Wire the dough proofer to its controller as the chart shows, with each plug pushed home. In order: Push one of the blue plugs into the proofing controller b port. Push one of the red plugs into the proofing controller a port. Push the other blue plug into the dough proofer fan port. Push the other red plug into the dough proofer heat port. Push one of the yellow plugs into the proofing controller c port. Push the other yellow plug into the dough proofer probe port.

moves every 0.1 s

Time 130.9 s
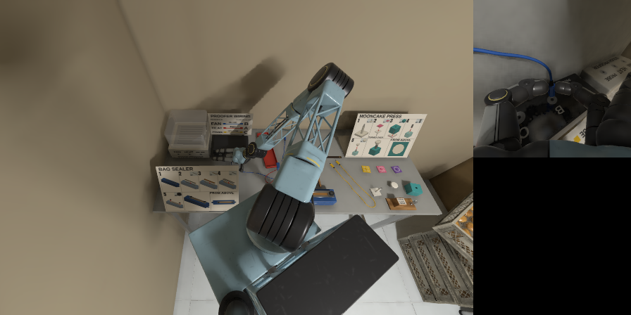C557 R490767413446580526417444498009t500482657i530629653m500514660r470606671e583610395 E468557

hold
Rr500506496
Rr500506496
Rr500506496
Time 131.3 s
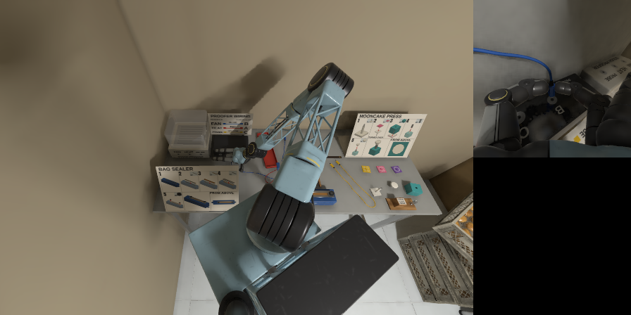C557 R490767413446580526417444498009t500482657i530629653m500514660r470614665e583610395 E468557

Rr500505496
hold
hold
hold
R500500499
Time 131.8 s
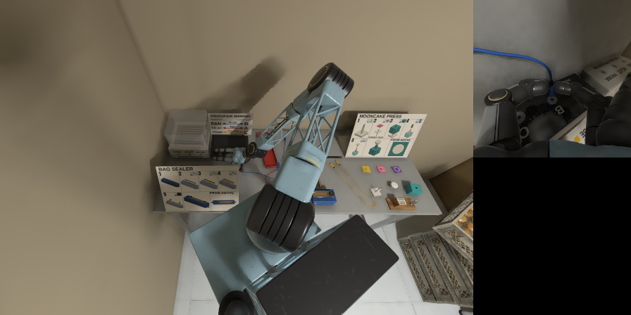C557 R490767413446580526417444498009t500482657i530629653m500514660r470618662e583610395 E468557

R499500499499501501500
hold
R499500500498501501500
R499499500498501502500
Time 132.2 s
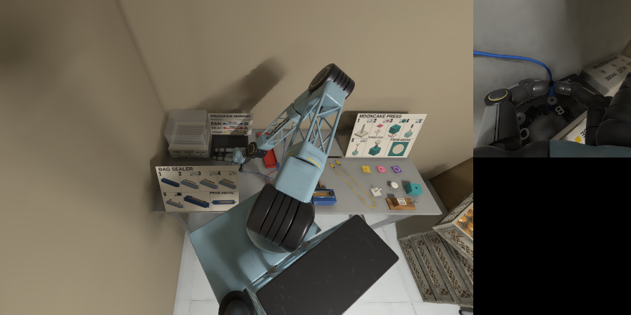C557 R489767413445580525418443500009t500482657i530629653m500514660r470618662e584611395 E468557

R498499501498501502500
R499499501498501502500
R499500501497501502500
R500500501497501502500
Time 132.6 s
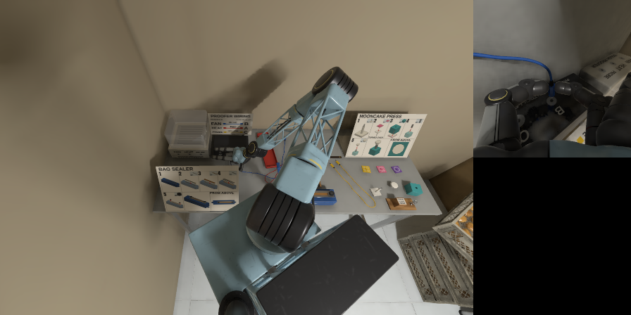C557 R489767413443579523419441503009t500482657i530629653m500514660r470618662e587613393 E468557

R500499503497501501500
R500499503497500500500
R500499503
R501499502498500500500
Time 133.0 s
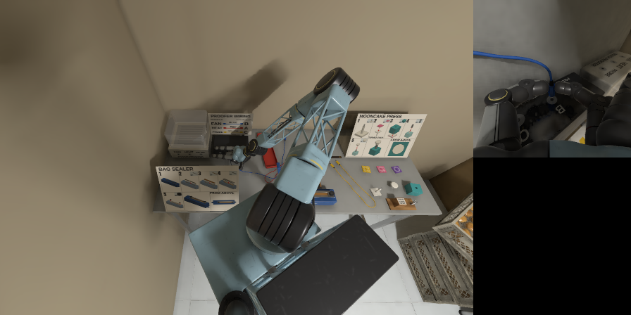C557 R489767414443580521419441505009t500482657i530629653m500514660r470618662e589613392 E468557

R501499503
R500500502499500500500
R499500501
hold
hold
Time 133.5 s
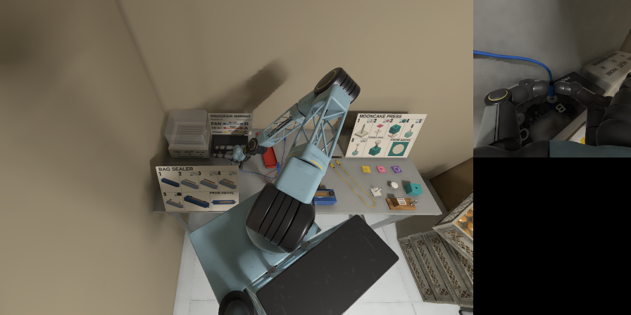C557 R489767415443580520420441506009t500482657i530629653m500514660r470618662e589613392 E468557

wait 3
R500499500
R500499501
hold
R500499501
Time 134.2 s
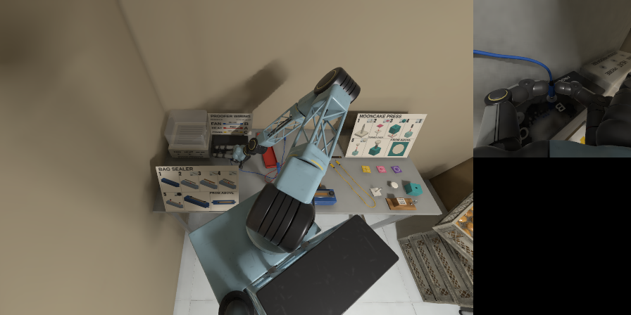C557 R489767415443580520420441506009t500482657i530629653m500514660r470618662e589613392 E468557

R500499501
hold
R500500502
hold
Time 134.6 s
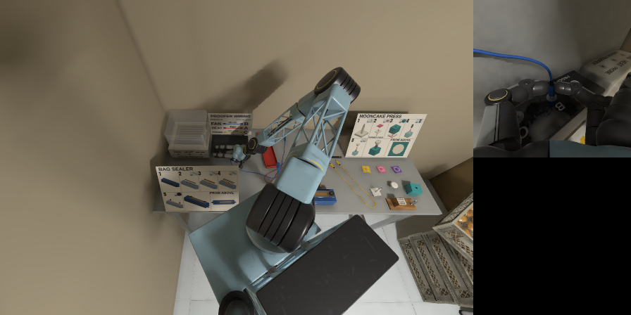C557 R489766416443580520420441506008t500482657i530629653m500514660r470618662e589613392 E468557

R500500502
hold
R500500502
hold
R500500502
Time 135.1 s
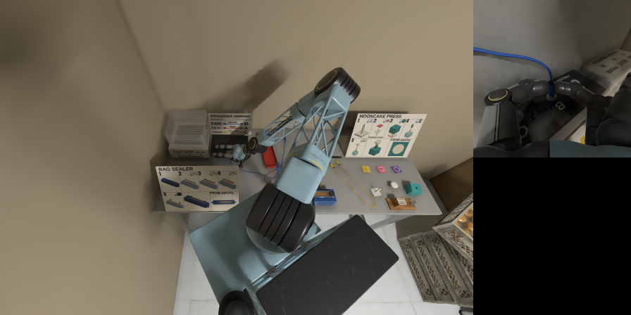C557 R489766416443580520420441506008t500482657i530629653m500514659r470618662e589613392 E468557

R500500502
R500500500
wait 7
R500500501
hold
R500499502
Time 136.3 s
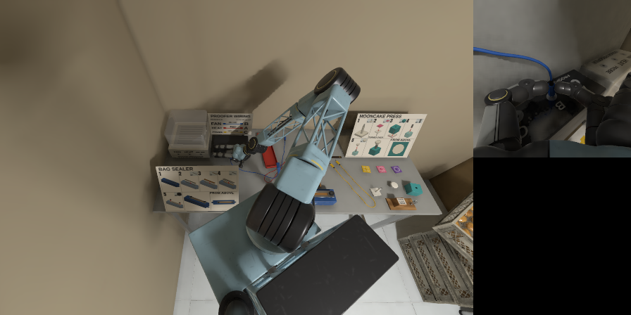C557 R489766417443580520420441506008t500482657i530629653m500514659r470618662e589613392 E468557

hold
R500500503
hold
hold
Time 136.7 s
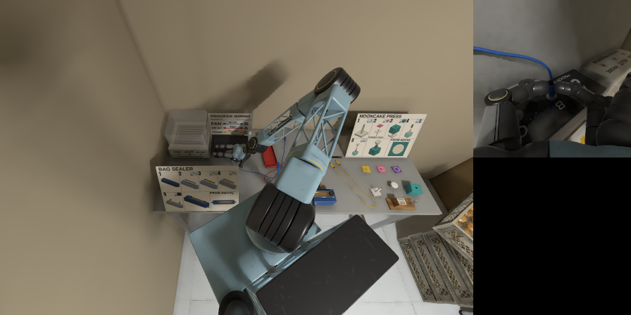C557 R489766417443580520420441506008t500482657i530629653m500514659r470618662e589613392 E468557

hold
hold
hold
hold
hold
hold
hold
R500500503
hold
R500500504
hold
R500500504
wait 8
R500500504
hold
